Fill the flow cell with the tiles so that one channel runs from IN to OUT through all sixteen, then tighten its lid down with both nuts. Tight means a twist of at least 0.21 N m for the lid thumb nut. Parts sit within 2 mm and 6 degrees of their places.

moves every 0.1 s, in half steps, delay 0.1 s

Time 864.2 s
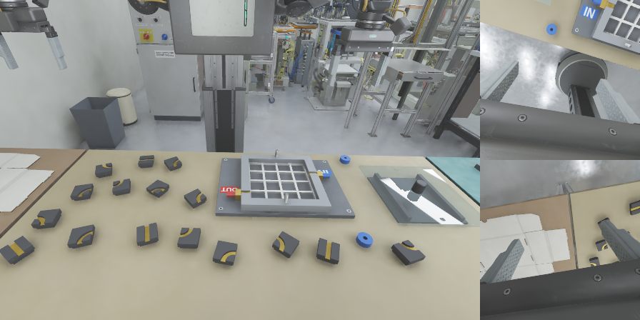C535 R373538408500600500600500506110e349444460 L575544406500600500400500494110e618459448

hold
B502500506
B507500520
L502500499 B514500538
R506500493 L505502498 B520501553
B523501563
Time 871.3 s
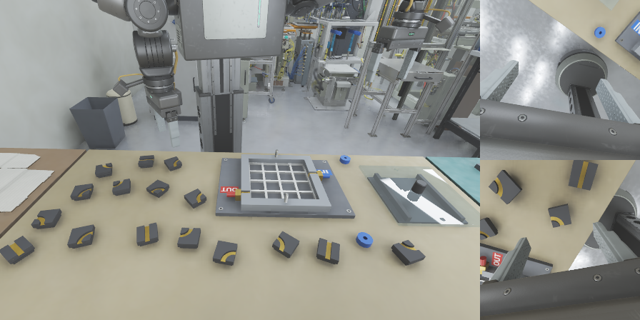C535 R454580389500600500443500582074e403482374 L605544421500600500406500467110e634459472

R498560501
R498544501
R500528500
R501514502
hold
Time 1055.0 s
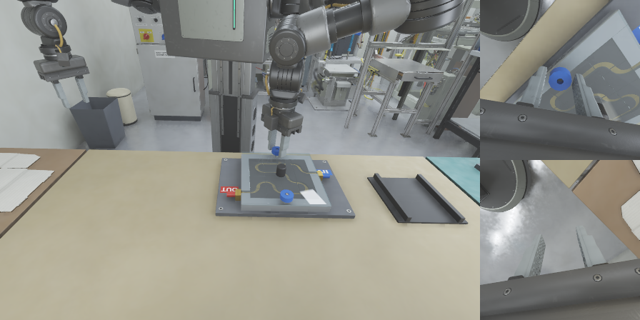C535 R377568423500600500442500419045e336473459 L529589393500600500573500431037e580494373

Re500500500 L501500502500376500500e497494499
L501500502500374500500
L500500500500376500500
L500500500500374500500
L500500500500374500500e493496499
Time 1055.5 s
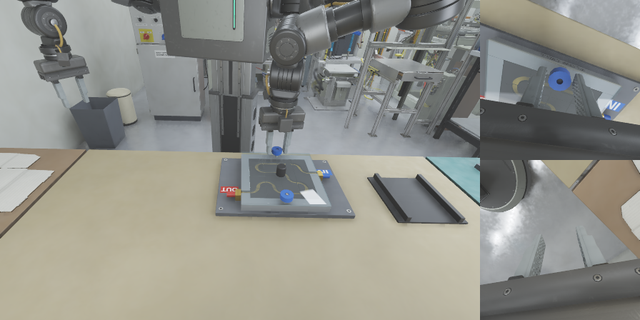C535 R377568423500600500442500419045e336473459 L529589393500600500589500546037e579493373

L500500500500376500500
L500498500500376500500
L500498500500374500500e497494499
L500500500500378500500
L500500500500396500500
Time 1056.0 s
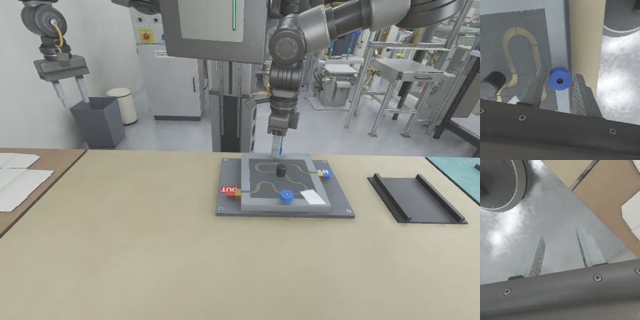C535 R377568423500600500442500419045e336473459 L529589393500600500499500600037e578492373

L500500500500418500500e497494499
L500500500500436500500
L500500500500446500479
L501500502501468502500
L501500502501488502500
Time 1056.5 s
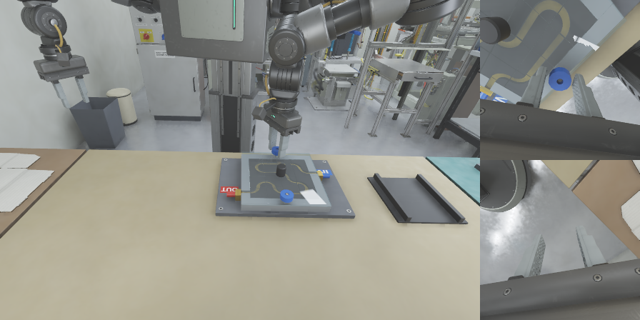C535 R377568423500600500442500419045e336473459 L529589393500600500446500584029e578491373

hold
hold
hold
L501500502502542499500
L501500502502584499500
L501500502500610500500e500500500
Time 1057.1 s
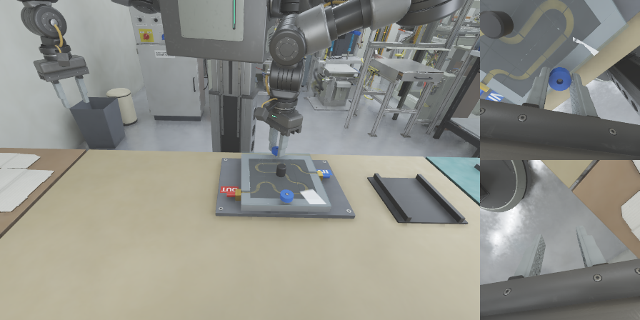C535 R377568423500600500442500419045e336473459 L529589393500600500472500596029e579492373

L501500502500618500500
L500500500500624500500
L500500500500626500500e500502500
L500500500500624500500
L500500500500624500500
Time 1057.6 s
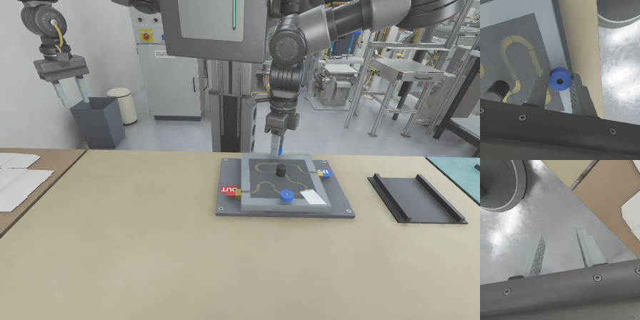C535 R377568423500600500442500419045e336473459 L529589393500600500564500577029e579492373

L500500500500624500500
L500500500500624500500e500502500
L500500500500624500500
L500500500500624500500
L500500500500624500500e500502500
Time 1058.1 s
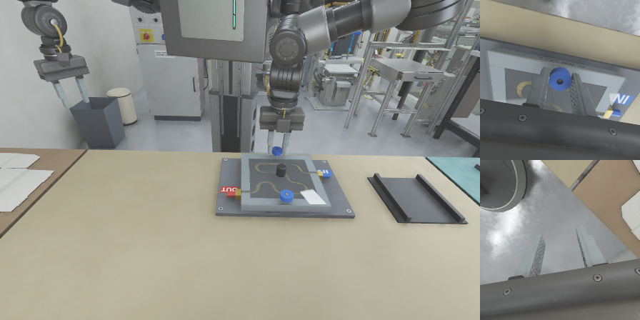C535 R377568423500600500442500419045e336473459 L529589394500600500594500466029e580494373

L500500500500626500500
L500500500500626500500
L500500500500626500500e500502500
L500500500500624500500
L498500501500626500500
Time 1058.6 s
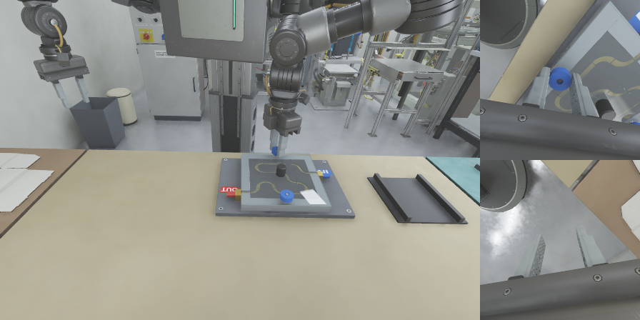C535 R377568423500600500442500419045e336473459 L529589393500600500521500402029e580494373

L498500501500626500500
Re500502500 L498500501500626500500e500502500
L498500501500628500500
L498500501500620500500
Re500502500 L498500501500602500500e503502501
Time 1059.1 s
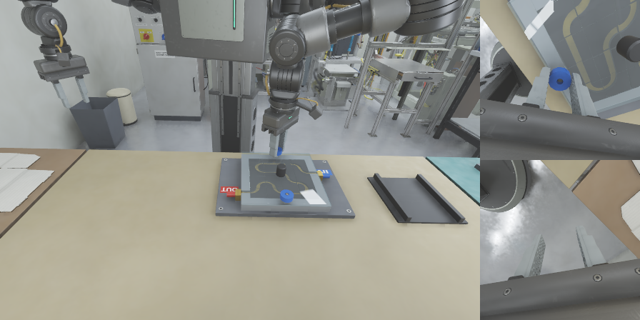C535 R377568422500600500442500419045e336473459 L529589393500600500415500448029e580496374

L499500503500580500500
L499500503500564500500
L499500503500554500510
L499500503500532500509
hold
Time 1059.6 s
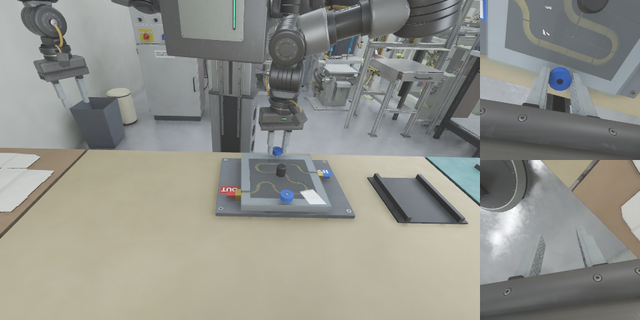C535 R377568422500600500442500419045e336473459 L529589393500600500400500500033e580496374

L500500500500502500500
L502500499500494500500
Re500500500 L502500499500458500500e500494500
L500500500500420500500
L500500500500394500500
